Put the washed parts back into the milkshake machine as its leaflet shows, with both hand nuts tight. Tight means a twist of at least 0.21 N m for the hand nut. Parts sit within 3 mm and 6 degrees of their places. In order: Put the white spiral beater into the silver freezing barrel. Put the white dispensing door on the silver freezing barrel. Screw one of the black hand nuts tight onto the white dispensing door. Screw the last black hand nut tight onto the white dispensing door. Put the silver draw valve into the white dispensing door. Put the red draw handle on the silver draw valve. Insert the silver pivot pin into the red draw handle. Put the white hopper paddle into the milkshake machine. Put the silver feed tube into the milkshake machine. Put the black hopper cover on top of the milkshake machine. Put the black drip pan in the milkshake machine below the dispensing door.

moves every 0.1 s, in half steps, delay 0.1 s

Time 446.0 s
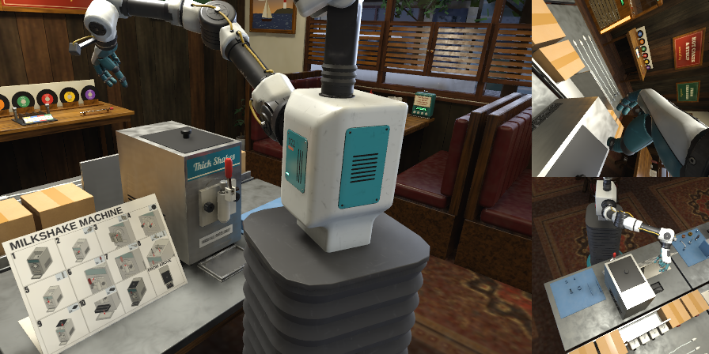C521 R387543555534586537423503563054t515512624i523582625m506582625r490540566l478539560e468499523

B540513489
B537513490
B534512490
B532511491
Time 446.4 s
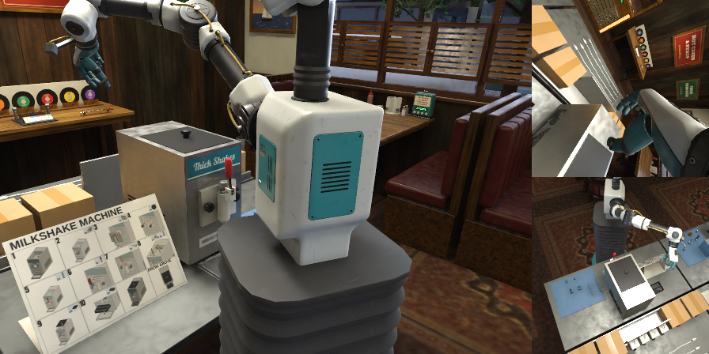C521 R377544548535586536425504566054t515512624i523582625m506582625r490540566l478539560e458499514

B529510492
B526509493
B522507494
B519506495
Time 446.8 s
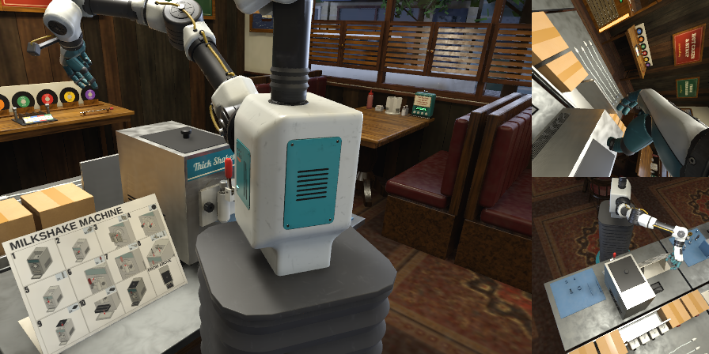C521 R370543543536586535426503567054t515512624i523582625m506582625r490540566l478539560e451499508

B516506496
B512505496
B508503497
B505501499
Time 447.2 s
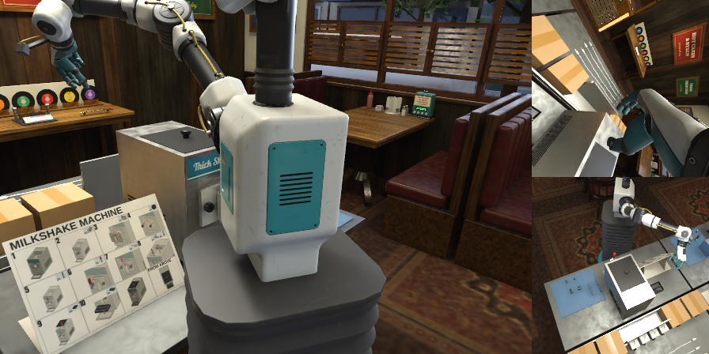C521 R367543541537586535427504568054t515512624i523582625m506582625r490540566l478539560e447499505

hold
hold
hold
hold
